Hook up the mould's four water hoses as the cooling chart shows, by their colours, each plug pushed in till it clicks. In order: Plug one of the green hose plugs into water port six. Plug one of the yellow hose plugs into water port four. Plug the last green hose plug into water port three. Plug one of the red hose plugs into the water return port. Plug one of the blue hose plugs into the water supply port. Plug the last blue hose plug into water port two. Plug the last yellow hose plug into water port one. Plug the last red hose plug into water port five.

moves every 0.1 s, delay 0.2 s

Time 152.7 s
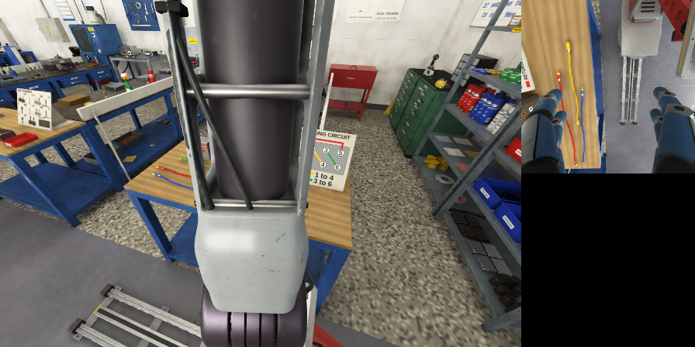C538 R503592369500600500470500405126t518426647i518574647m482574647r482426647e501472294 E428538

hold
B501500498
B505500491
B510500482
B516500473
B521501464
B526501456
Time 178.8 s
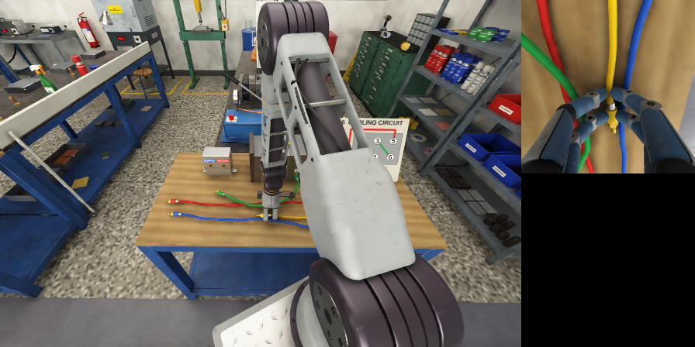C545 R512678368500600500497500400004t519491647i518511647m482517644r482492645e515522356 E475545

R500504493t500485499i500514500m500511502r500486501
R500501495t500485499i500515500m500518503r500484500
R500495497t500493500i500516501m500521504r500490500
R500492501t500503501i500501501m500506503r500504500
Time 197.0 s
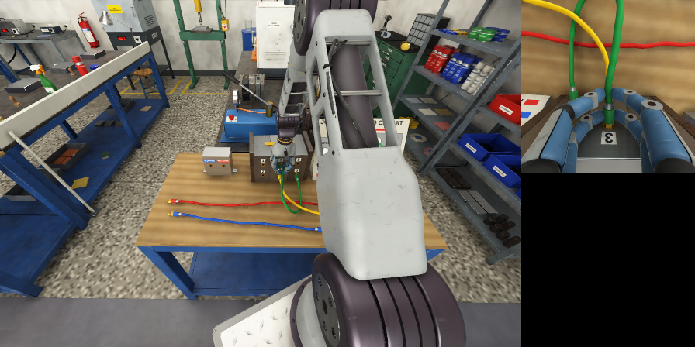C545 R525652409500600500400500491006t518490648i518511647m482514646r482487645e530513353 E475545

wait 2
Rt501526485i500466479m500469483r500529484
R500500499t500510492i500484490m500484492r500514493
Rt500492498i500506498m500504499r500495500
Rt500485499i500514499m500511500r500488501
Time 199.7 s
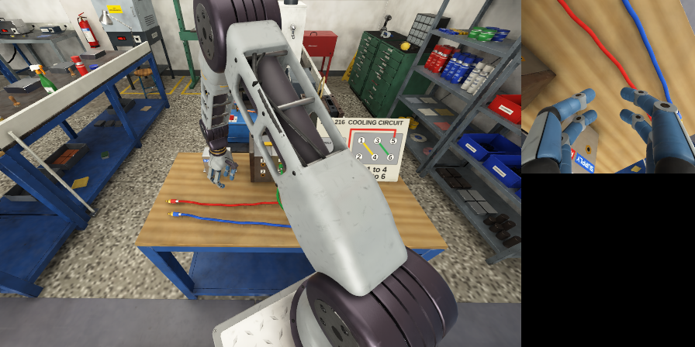C545 R456654392500600500447500415035t518475646i518526646m482526647r482475647e489518342 E475545

R436515491500475501500
R437515492500475501500
R441515492500476500500
R447513492500479500500
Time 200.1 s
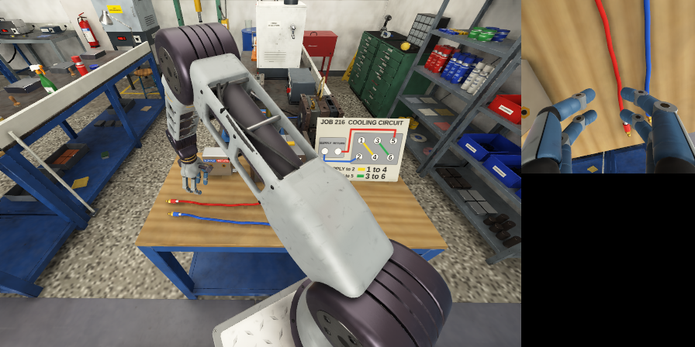C545 R429660388500600500482500402035t518475646i518526646m482526647r482475647e473531338 E475545

R460509494500485501500
R473506496500491501500
R486504498500495501500
R494502499
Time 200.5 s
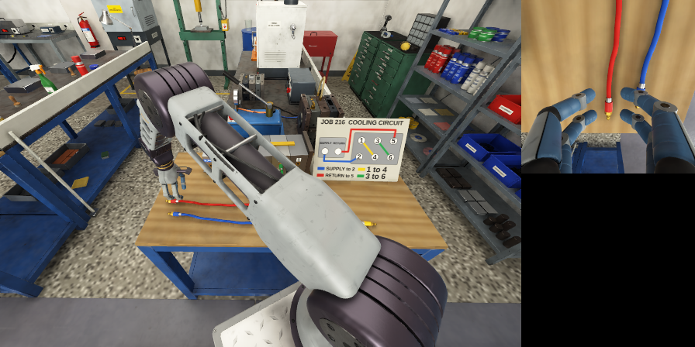C545 R411665385501600500506500400035t518475646i518526646m482526647r482475647e464542335 E475545

hold
hold
hold
R500503500500502500500
R500507500500503500500t500501500i500498500m500498500r500502500
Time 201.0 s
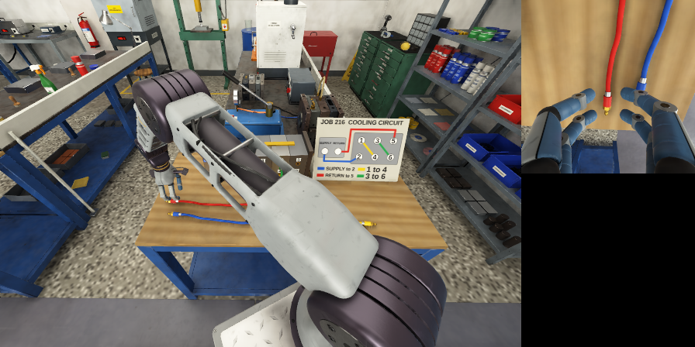C545 R409665385500600500508500400035t518475646i518526646m482526647r482475647e463543335 E475545

R499514500500505500500t501500500i500499500m500499500r500501500
R499519500500507500500t500506499i500491498m500491498r500509498
R499524499500506500500t500500501i500499500m500499500r500501500
R500524499501504500500t500500501i500499500m500499500r500501500
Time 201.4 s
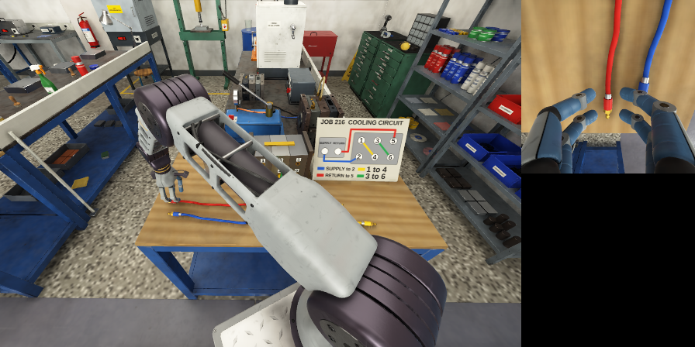C545 R409671385500600500501500400031t519476646i518523646m482523646r482477646e462547336 E475545

R500519500t500507498i500490497m500490497r500510497
R500511500t500501500i500500501m500501501r500499501
R500505500
Rt500497501
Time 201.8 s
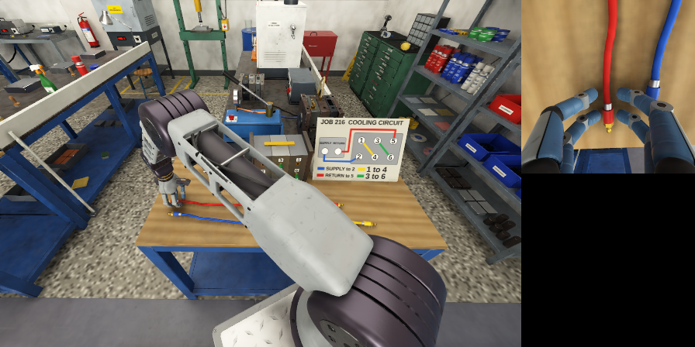C545 R409679385500600500497500400020t518481645i518517645m482517645r482483645e461553337 E475545

hold
Rt500502500i500498500m500498500r500502500
Rt500505500i500494500m500495500r500506500
Rm500494500
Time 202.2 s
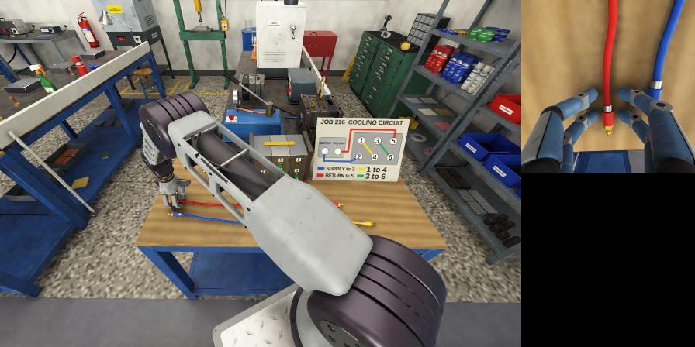C545 R409679385500600501497501400027t518478646i518521647m482522647r482478647e461554337 E475545

Rt500505500i500494500m500495500r500506500
Rt500505500i500494500m500494500r500506500
Rt500505500i500494500m500494500r500506500
Rt500505500i500494499m500499499r500501499
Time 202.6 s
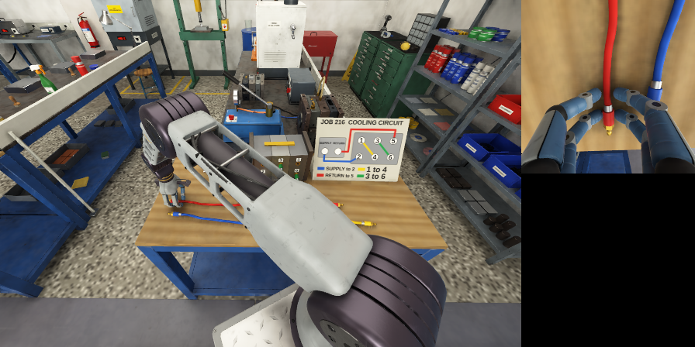C545 R409679385500600501497501400013t518485646i518514647m482516647r482484647e461553337 E475545

Rt500505500i500494500
Rt500506500i500494500
Rt500506499i500493499
Rt500508496i500489495m500490497r500510497
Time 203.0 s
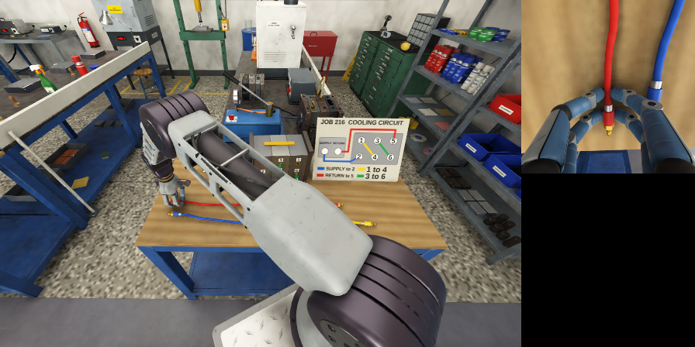C545 R409679385500600501497501400007t518488648i518511648m482516647r482484647e461553337 E475545

Rt500518491i500475487m500476490r500524490
Rt500527485i500463477m500465481r500535481
Rt500529483i500461474m500464478r500537478
Rt500528484m500464479
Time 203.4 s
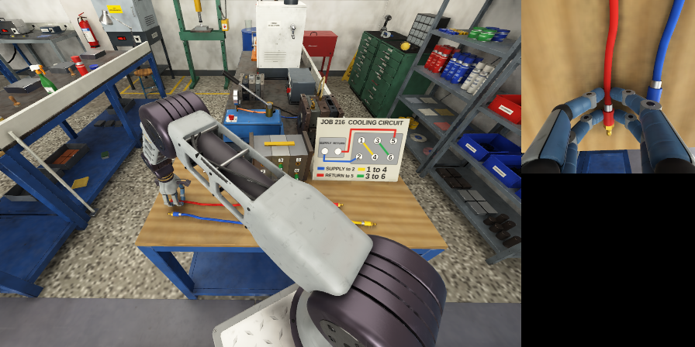C545 R409679385500600501497501400006t518488647i518510648m482514646r482487646e461553337 E475545

hold
Ri500462475
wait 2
R500494501
R502486501499503500500
R507478503500510500500
R514474506500518500500
R522476509500525500500
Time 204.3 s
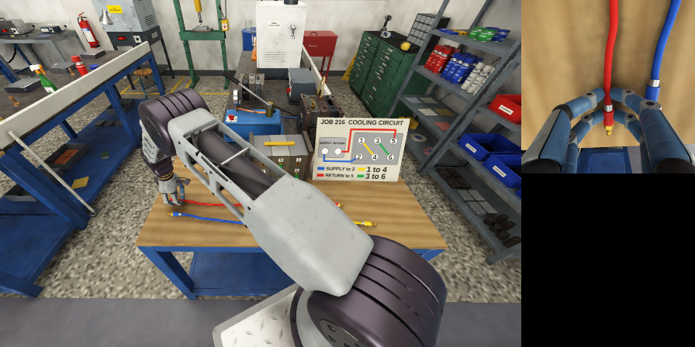C545 R410675385500600500494500400005t518488647i518510647m482514646r482487646e463549337 E475545

R529483511500530500500
R533490512500531500500
R534494513500531500500
R535497514500532500500
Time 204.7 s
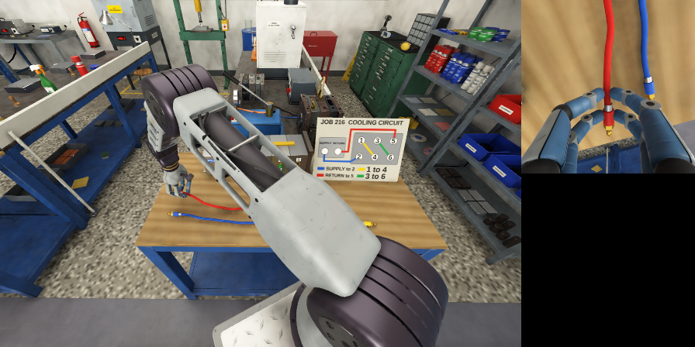C545 R420666389500600501456500410005t518488647i518510647m482514646r482487646e469539339 E475545

R535498514500532500500
R535499513500531500500
R535498514500531500500
R535498515500532500500
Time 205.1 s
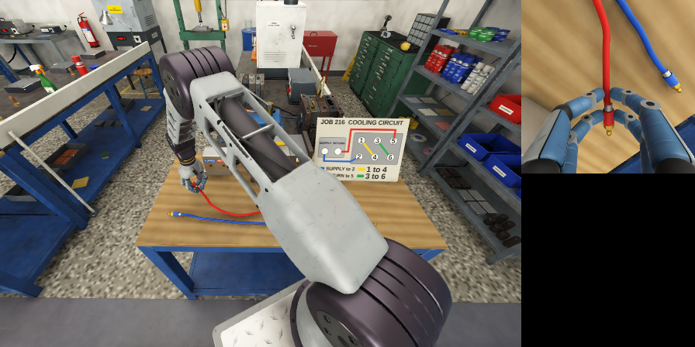C545 R435665395500600501420500440005t518488647i518510647m482514646r482487646e478534344 E475545

R534498516500531500500
R531498517500527500500
R526499519500522500500
R517500518500513499500
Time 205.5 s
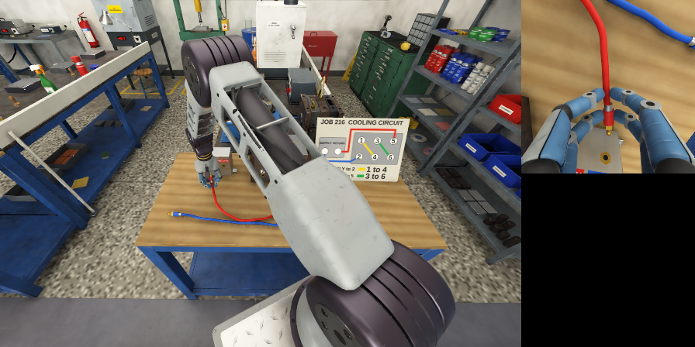C545 R450664402500600501402500482005t518488647i518510647m482514646r482487646e486532349 E475545

R509501515500505499500
R504500509
hold
R500500500
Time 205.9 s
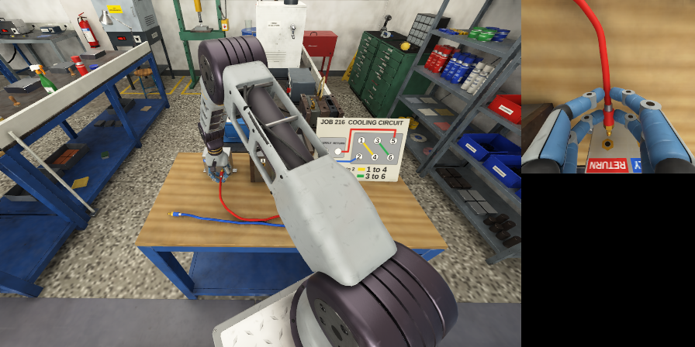C545 R456664409500600501400500499005t518488647i518510647m482514646r482487646e489534352 E475545

hold
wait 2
R500499504500501501500
R500499509499501501500
R500499511
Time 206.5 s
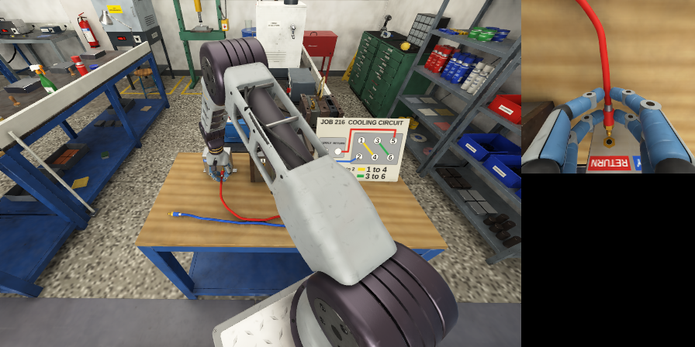C545 R456664409500600501400500499005t518488647i518510647m482514646r482487646e489534352 E475545

R500500511
R500499511
R500500511
R500500512
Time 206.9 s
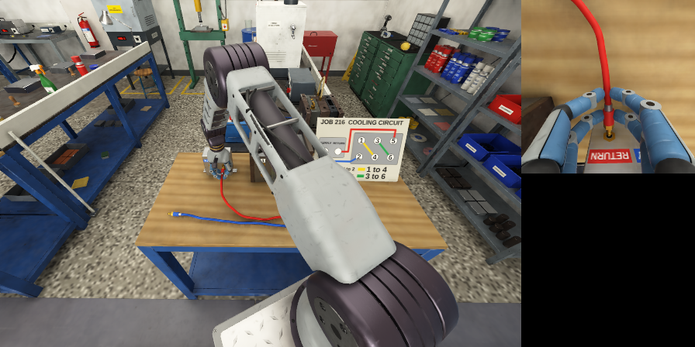C545 R456664414500600500400500500005t518488647i518510647m482514646r482487646e490537354 E475545

R501500515
R500499516
R500500517
R500500513
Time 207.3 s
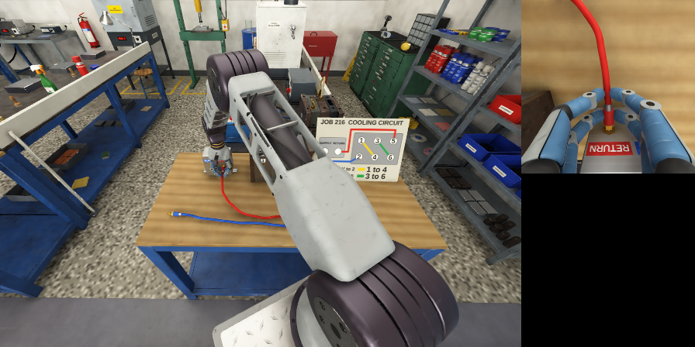C545 R456664418500600499400500500005t518488647i518510647m482514646r482487646e491541356 E475545

R500500513
hold
hold
R500500506
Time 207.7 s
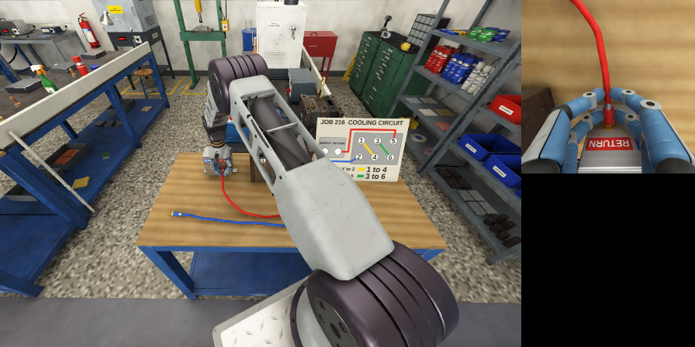C545 R456664419500600498400500500005t518488647i518510647m482514646r482487646e491541356 E475545

R501500501
R501500498
R501500497
R501500497
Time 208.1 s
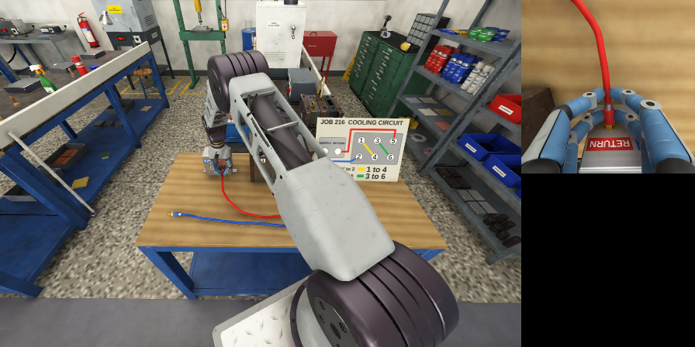C545 R456664418499600500400499500005t518488647i518510647m482514646r482487646e491539355 E475545

hold
hold
hold
R500501498t500527485i500464476m500465480r500534480
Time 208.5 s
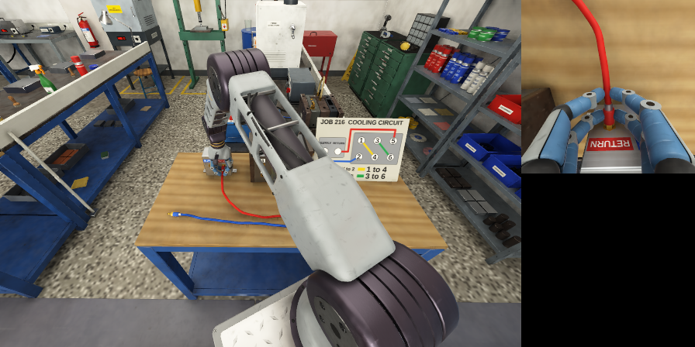C545 R456664418499600500400499500005t518488647i518510647m482514646r482487646e491539355 E475545

R500501499t500516491i500477487m500478489r500521489
Rt500497498i500501497m500498498r500500498
Rt500487499i500515499m500511500r500488500
Rt500486500i500517500m500512501r500487501
R500500500i500515501m500512501r500488501
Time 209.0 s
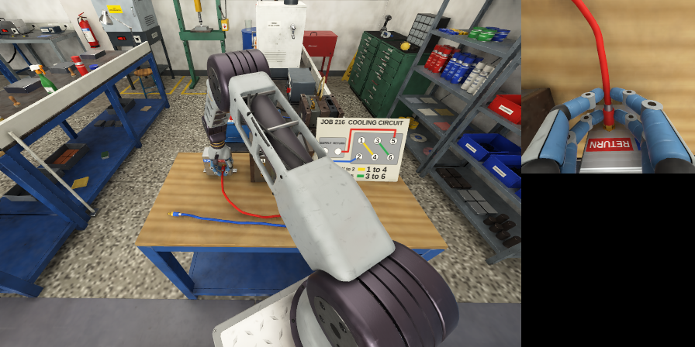C545 R456664418500600500400500500020t518480646i518517646m482519646r482481646e491539355 E475545

Rt500496500i500506500m500505500r500495500
Rt501500500i500501500m500501500r500499500
R500499500t500501500m500499500r500501500
R500494498
R499487494
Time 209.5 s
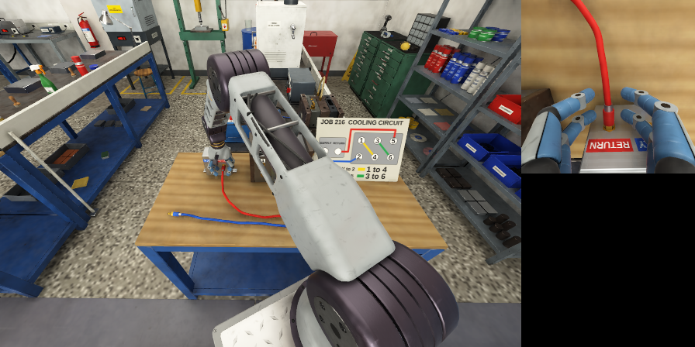C545 R456664418500600500400500500036t519474647i518526646m482526647r482474646e491539355 E475545

R495478485500497500500
R489474476500492500500
R481482469500482500500
R475495467500473499500
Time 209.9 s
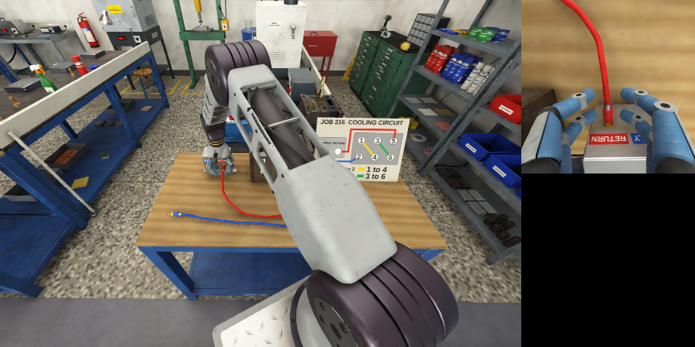C545 R455657413499600500400499496035t518475647i518526647m482526647r482474646e490530350 E475545

R472504466499469499500
R472508467499469500500
R472511468500469500500
R472511468500468500500
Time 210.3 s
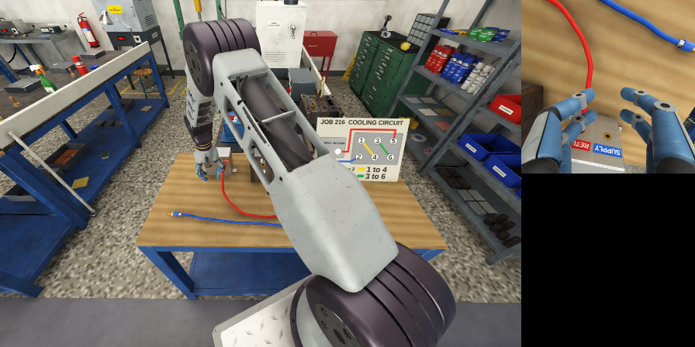C545 R445655399500600500409500458035t518475647i518526647m482526647r482474646e482526343 E475545

R472510469500468500500
R473510469500469500500
R473510468500469501500
R474510469499469501500
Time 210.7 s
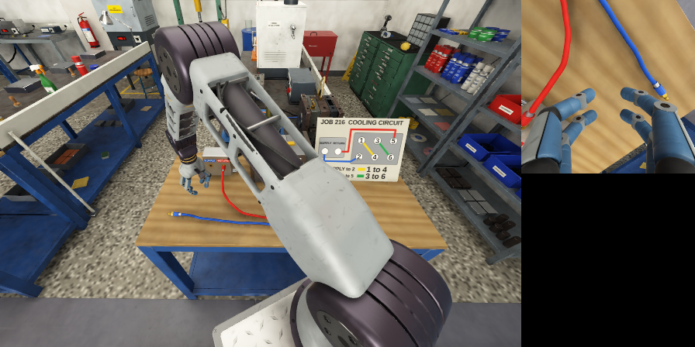C545 R433660385501600500439500421035t518475647i518526647m482526647r482474646e474527336 E475545

R476509472500473500500
R478508476500477500500
R483506481500483500500
R489504487500490500500
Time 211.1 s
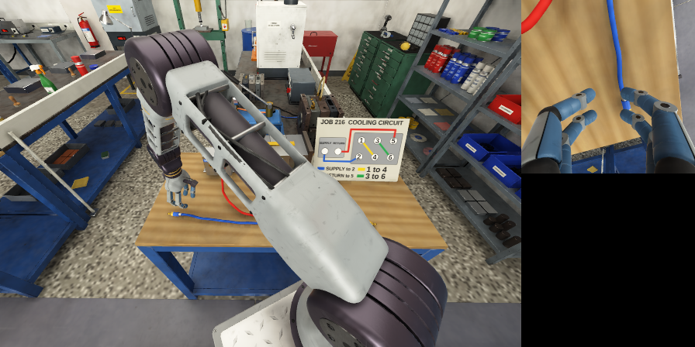C545 R421664371500600500481500402035t518475647i518526647m482526647r482474646e466529330 E475545

R494502493500495500500
hold
hold
hold
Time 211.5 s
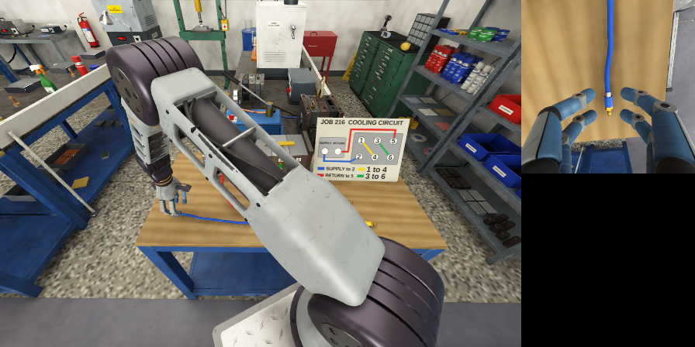C545 R418665367500600500491500400035t518475647i518526647m482526647r482474646e464530328 E475545

R500503500
R500508500t500502500i500498500m500498500r500501500
R499515501500499500500t500501500i500499500
R499520501t500506499i500491498m500491498r500509498
R499523500500499501500t500501500i500499500m500499500r500501500
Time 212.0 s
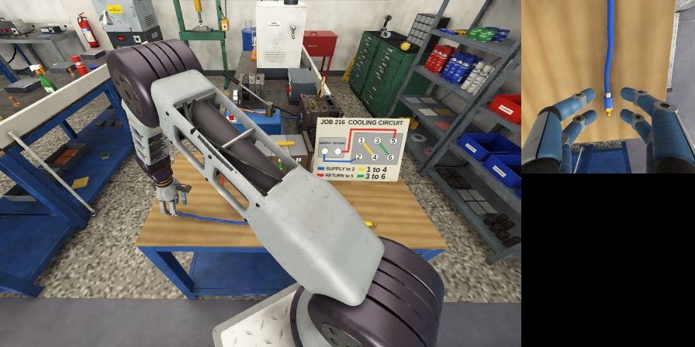C545 R418668367500600500491500400033t518476647i518525646m482525647r482475646e463533329 E475545

R500523500t500501500i500498500m500498500r500501500
R500517500i500501501m500502501r500499501
R500511500500500500500
R500505500
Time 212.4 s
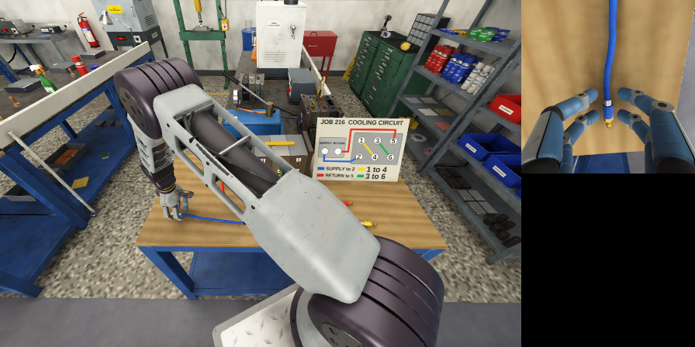C545 R417677367500600500492500400028t518478646i518522646m482521646r482478646e461540331 E475545

R500502500
hold
Rt500503500i500497500m500497500r500503500
Rt500504500i500495500m500495500r500505500
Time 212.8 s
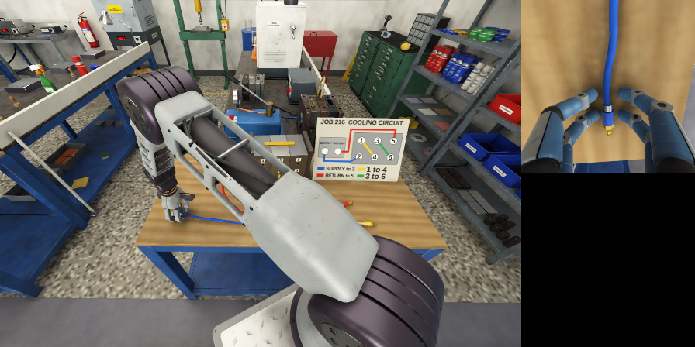C545 R417679368500600500492500400028t518478646i518522647m482522647r482478646e461541331 E475545

Rt500504500i500495500m500495500
Rt500504500i500495500m500495500r500505500
Rt500504500i500495500m500495500r500505500
Rt500504500i500495500m500495500r500505500
Rt500504500i500495500m500499500r500499500
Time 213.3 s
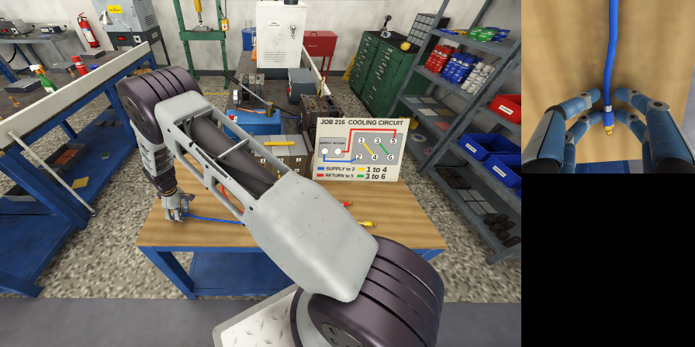C545 R417679367500600500492500400015t518484646i518515647m482516647r482484647e461541331 E475545

Rt500504501i500495500r500499500
Rt500504500i500495500m500500499
Rt500505500i500494500
Rt500506499i500493499
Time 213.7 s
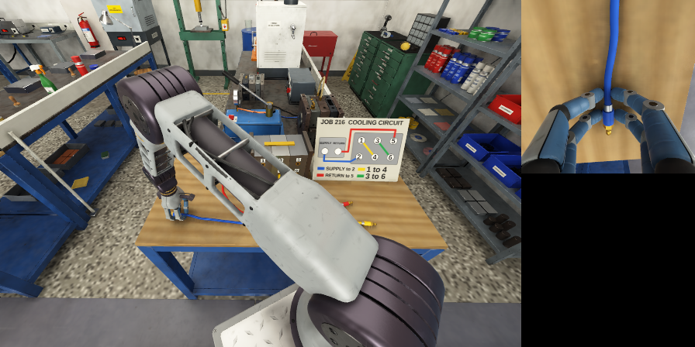C545 R417679367500600500492500400008t518488647i518512647m482516647r482483647e461541331 E475545

Rt500505499i500492499
Rt500508496i500488495m500491497r500510497
Rt500518491i500475486m500477490r500524489
Rt500527484i500463476m500467481r500535480
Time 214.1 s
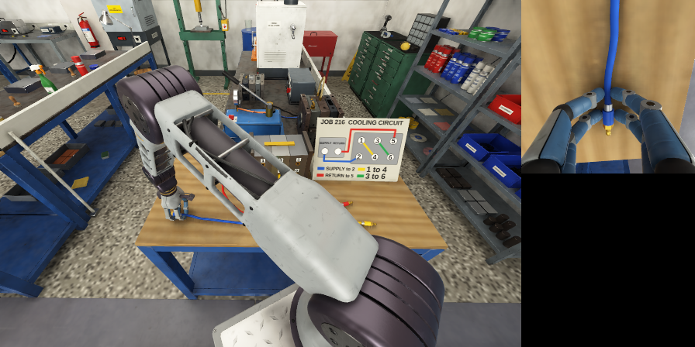C545 R417679367500600500492500400007t518488648i518511648m482516646r482483647e461540331 E475545

Rt500529483i500461474m500465479r500536478
hold
Rm500466480r500535479
hold
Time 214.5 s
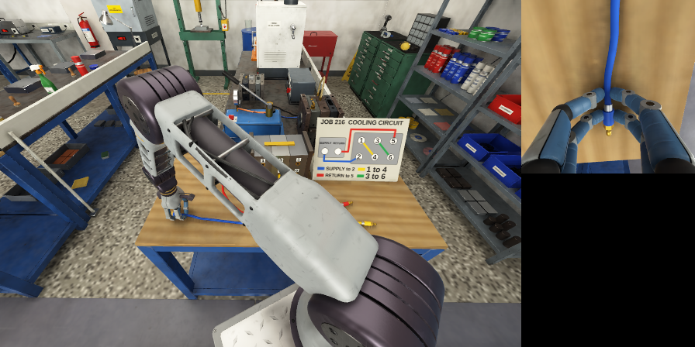C545 R417679367500600500492500400005t518488647i518510647m482514646r482487646e461541331 E475545

hold
R500494500
R501486502500502500500
R503478506500510500500
R506475511500518500500
R511478517500524500500
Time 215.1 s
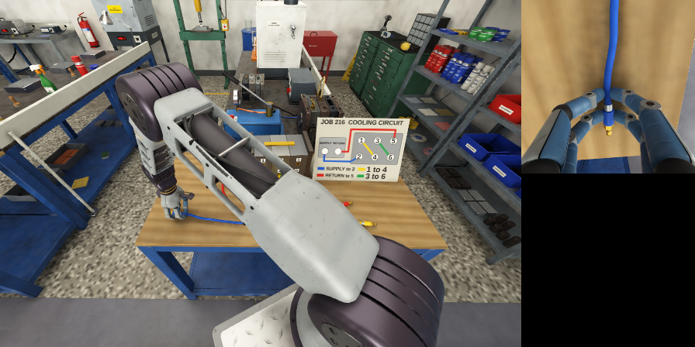C545 R418675368500600500489500401005t518488647i518510647m482514646r482487646e463537331 E475545

R514483522500528500500
R516489525500530500500
R517493526500531500500
R518497528500531500500
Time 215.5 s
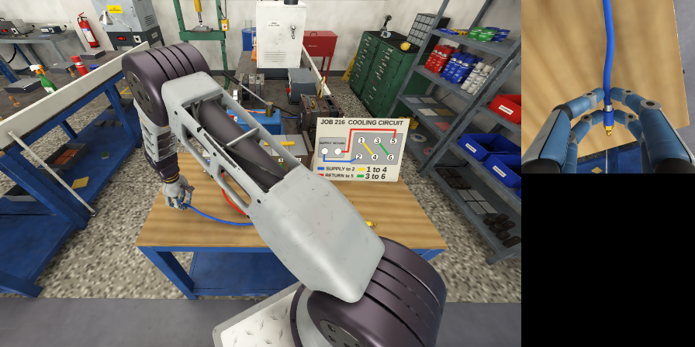C545 R423666376500600500454500411005t518488647i518510647m482514646r482487646e468532334 E475545

R518498529500531500500
R518498529500531499500
R518498528500531500500
R518499527500531500500
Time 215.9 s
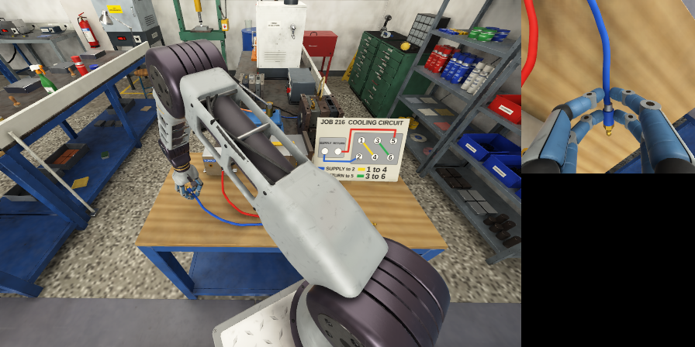C545 R430665388500600500419500442005t518488647i518510647m482514646r482487646e474534340 E475545

R517499528500530500500
R514499528500526500500
R512499527500521500500
R509500523500512500500
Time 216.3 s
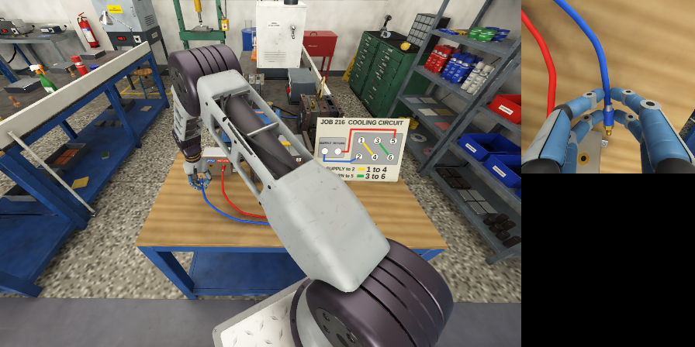C545 R437664400500600500401500483005t518488647i518510647m482514646r482487646e479537346 E475545

R505501517500505500500
R502500509
R500500503
hold
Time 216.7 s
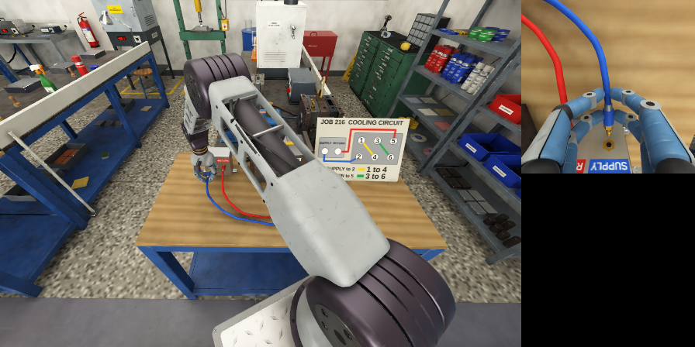C545 R441664409500600500400500499005t518488647i518510647m482514646r482487646e481541350 E475545

hold
hold
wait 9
R499499504
R499498508499500500500
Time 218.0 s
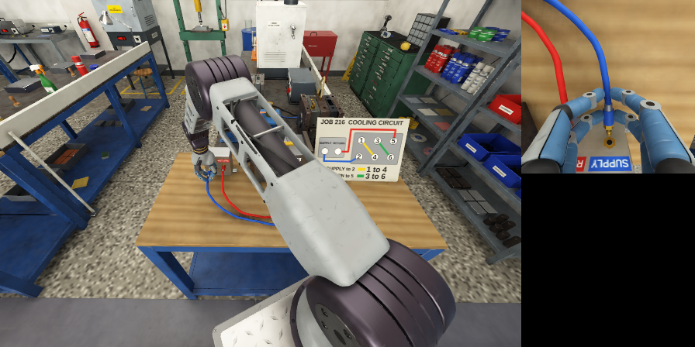C545 R441664409500600500400500499005t518488647i518510647m482514646r482487646e481541350 E475545

R500499511
R500500510
R500500510
R500500511
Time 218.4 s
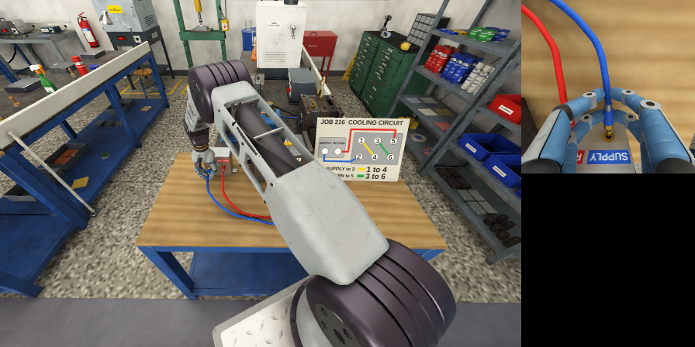C545 R440664413500600499400500499005t518488647i518510647m482514646r482487646e482544351 E475545

R501500512
R501500514
R500500515
R500500517
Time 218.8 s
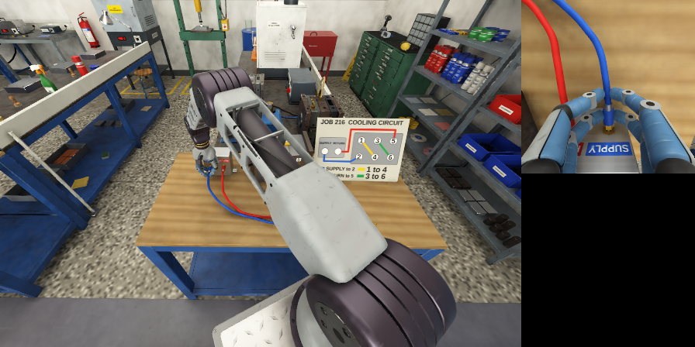C545 R440664417500600498400500499005t518488647i518510647m482514645r482487646e482548353 E475545

Ri500462475
R500501512
hold
hold
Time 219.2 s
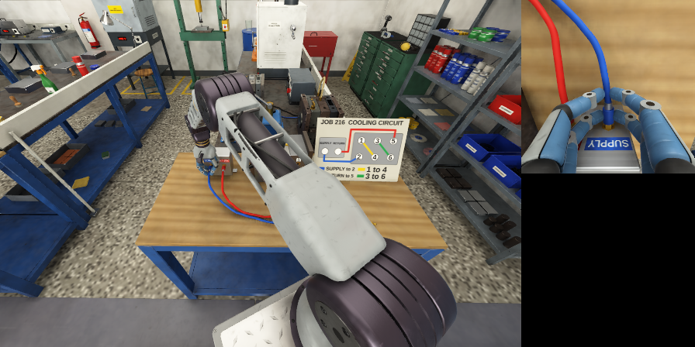C545 R440664419500600497400500499005t518488647i518510647m482513645r482487646e483550354 E475545

R500501505
R500500499
R500501497
R500501495r500534480
hold
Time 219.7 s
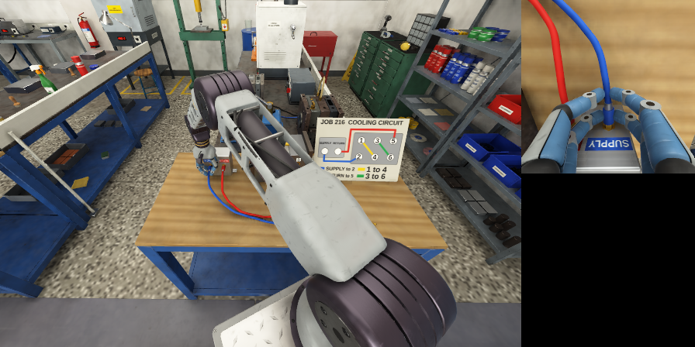C545 R440664418500600499400500499005t518488647i518510647m482514645r482487646e483547353 E475545

R501501496
hold
hold
R500501498t500525486i500466478m500469483r500531482
R500501499t500510493i500484490m500485493r500515492
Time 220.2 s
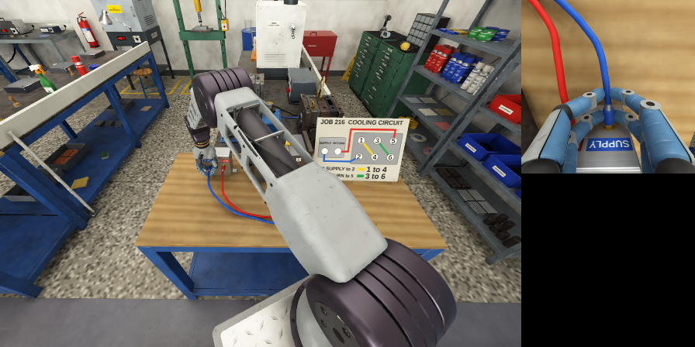C545 R440664418500600499400500499005t518488647i518510647m482514646r482487646e483547353 E475545

R499501500t500493498i500507498m500504500r500495499
Rt500487500i500516500m500512501r500488501
Rt500486500i500518500m500513501r500487501
Rt500491501i500512501m500510501
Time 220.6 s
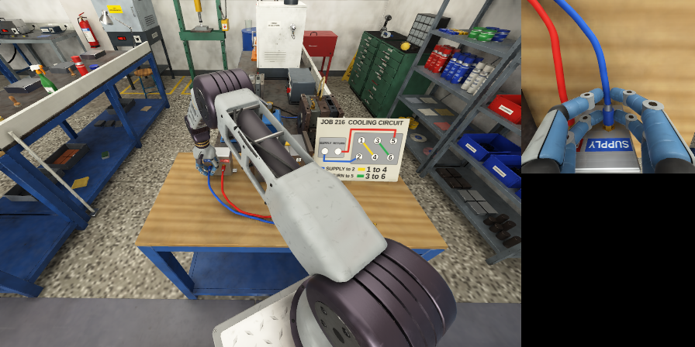C545 R440664418500600499400500499017t518482646i518515646m482517646r482482645e482548353 E475545

Rt500498500i500504500m500503500r500497500
hold
R500499500
R501494497
R502486493500501500500
